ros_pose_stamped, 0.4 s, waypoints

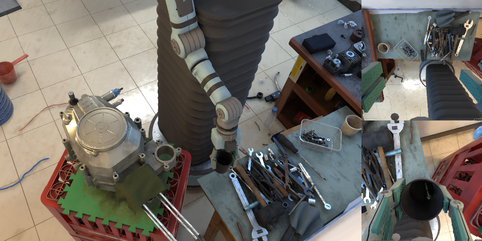R 408 -189 778, 24 -7 -97, -25 -97 1, 54. L 552 212 1130, 0 0 -100, 0 -100 0, 120. Camera 731 -604 1740, -46 32 -83, 51 86 5
right_pose: {position: {x: 0.4084, y: -0.1892, z: 0.7781}, orientation: {x: 0.984, y: -0.125, z: 0.126, w: 0.020}}
right_gripper: {position: 0.0544}
left_pose: {position: {x: 0.5522, y: 0.2124, z: 1.1303}, orientation: {x: -1.000, y: 0.000, z: -0.001, w: 0.001}}
left_gripper: {position: 0.1200}

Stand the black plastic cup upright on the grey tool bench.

right_pose: {position: {x: 0.4282, y: -0.1706, z: 0.7498}, orientation: {x: 0.989, y: -0.067, z: 0.131, w: 0.007}}
right_gripper: {position: 0.0507}
left_pose: {position: {x: 0.5521, y: 0.2122, z: 1.1287}, orientation: {x: -1.000, y: 0.000, z: 0.000, w: 0.000}}
